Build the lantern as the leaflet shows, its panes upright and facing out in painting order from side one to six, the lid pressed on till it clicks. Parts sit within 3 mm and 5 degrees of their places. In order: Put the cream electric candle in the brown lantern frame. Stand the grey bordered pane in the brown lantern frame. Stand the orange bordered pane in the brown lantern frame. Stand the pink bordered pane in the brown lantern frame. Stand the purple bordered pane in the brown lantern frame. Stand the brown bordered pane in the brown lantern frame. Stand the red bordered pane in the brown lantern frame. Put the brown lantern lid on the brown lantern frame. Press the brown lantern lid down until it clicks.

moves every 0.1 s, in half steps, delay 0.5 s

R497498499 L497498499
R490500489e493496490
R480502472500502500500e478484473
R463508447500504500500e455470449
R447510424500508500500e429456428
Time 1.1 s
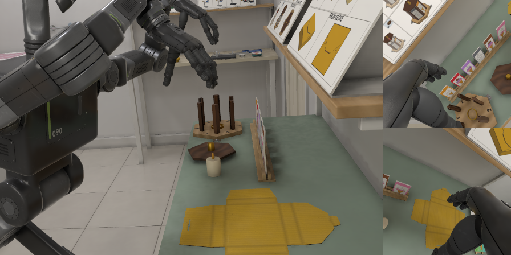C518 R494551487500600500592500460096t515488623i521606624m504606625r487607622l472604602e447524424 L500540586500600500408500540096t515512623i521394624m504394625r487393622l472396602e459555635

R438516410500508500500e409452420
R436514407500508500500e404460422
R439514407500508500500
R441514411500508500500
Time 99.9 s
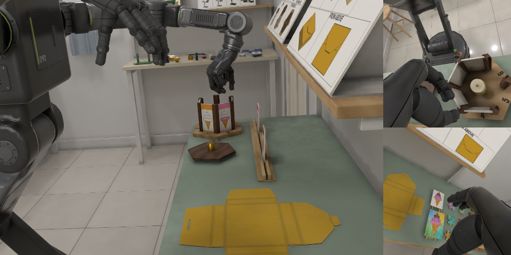C518 R471526426500600500594500466096t515488623i521606624m504606625r487607622l472604602e403513379 L519582588518597519589476539015t513482624i520453620m507451620r491462559l479462554e466517615

L501498466499458498500
L499498467499458498500
L499500467498458496500e496496506
L499498467498458496500
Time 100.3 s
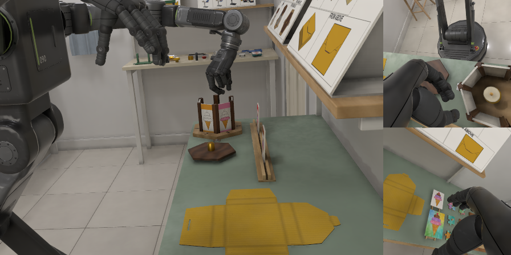C518 R471526426500600500594500466096t515488623i521606624m504606625r487607622l472604602e403513379 L518581582514597521574475562015t513482624i520453620m507451620r491462559l479462554e464518617

L499498467498460496500
L498498465498460496500
L500498464498460496500
L500498464498458496500
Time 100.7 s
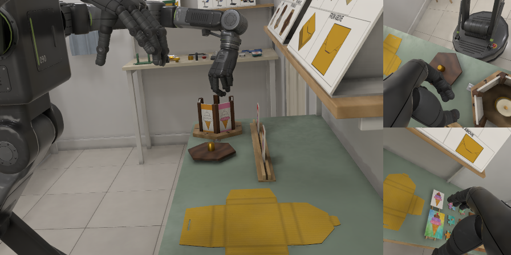C518 R471526426500600500594500466096t515488623i521606624m504606625r487607622l472604602e403513379 L518582575509597524555475580015t513482624i520453620m507451620r491462559l479462554e464518618

L500498464499458498500
L499498467499458498500
L499498467498458496500e496490506
L499500467498458496500
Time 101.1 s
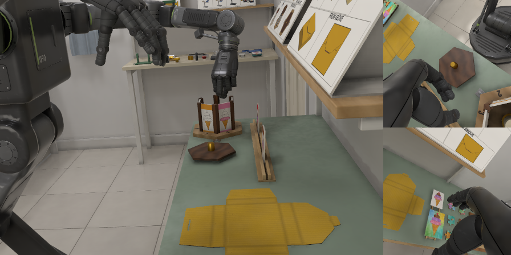C518 R471526426500600500594500466096t515488623i521606624m504606625r487607622l472604602e403513379 L518582569505597526531474592015t513482624i520453620m507451620r491462559l479462554e463518619

L499500467498460496500
L504498467498460496500
L511500463499458498500
L519504462499458498500
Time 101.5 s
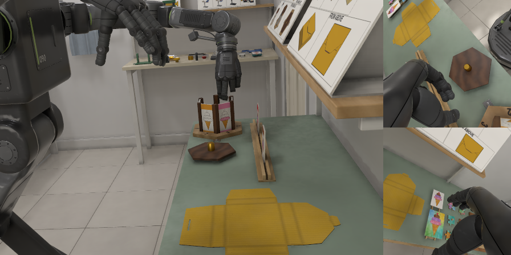C518 R471526426500600500594500466096t515488623i521606624m504606625r487607622l472604602e403513379 L518582562499597526505474597015t513482624i520453620m507451620r491462559l479462554e463518619

L526508458499458498500
L529508459501458497500e522494467
L530508461502458499500e524490462
L529506464502458499500e522490463
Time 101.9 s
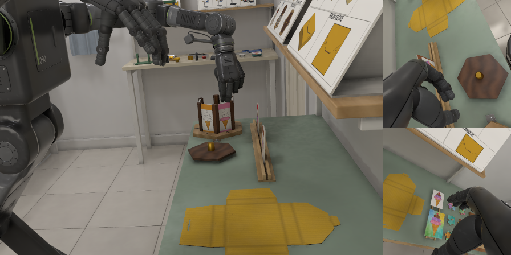C518 R471526426500600500594500466096t515488623i521606624m504606625r487607622l472604602e403513379 L518582555494597524478475594015t513482624i520453620m507451620r491462559l479462554e463516619

L529506464501458497500e520494463
L529506464501460497500e519494462
L529506464501460497500
L529506464502458499500
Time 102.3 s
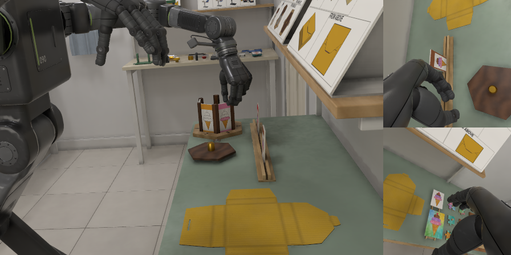C518 R471526426500600500594500466096t515488623i521606624m504606625r487607622l472604602e403513379 L523583547488597522453475585015t513482624i520453620m507451620r491462559l479462554e467515613

L526506463502458499500
L526506463499458498500
L527506464499458498500
L527506464501458497500
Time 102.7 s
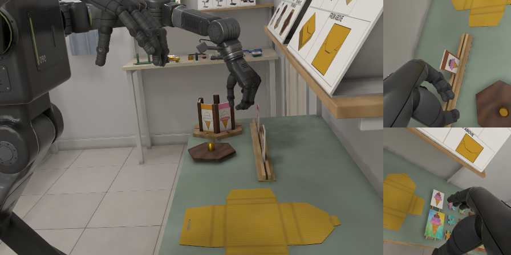C518 R471526426500600500594500466096t515488623i521606624m504606625r487607622l472604602e403513379 L528585540483597519432475569015t513482624i520453620m507451620r491462559l479462554e471514605

L527506464502458499500
L527506464501460497500e516500437
L527508464501462497500e514500433
L523504471501468497500
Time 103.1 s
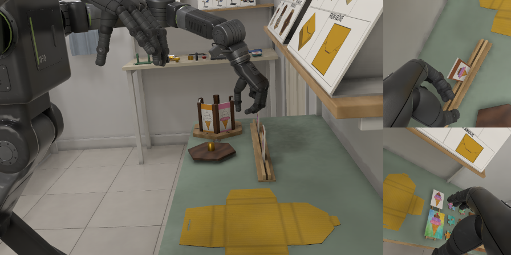C518 R471526426500600500594500466096t515488623i521606624m504606625r487607622l472604602e403513379 L533586532479597514416475548015t513482624i520453620m507451620r491462559l479462554e475515595

L516502479502474499500
L510500488500484500500
L504500494500492500500
hold
